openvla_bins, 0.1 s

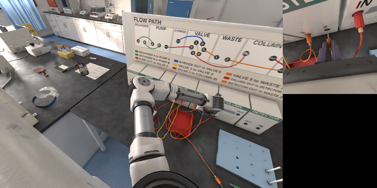R 402 118 737, 25 32 91, 87 35 -36, 11. Base. Head 30 44. Camera 657, 0 -72 -69

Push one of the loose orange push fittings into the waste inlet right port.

128 128 128 128 128 128 0 128 128 128 128 128
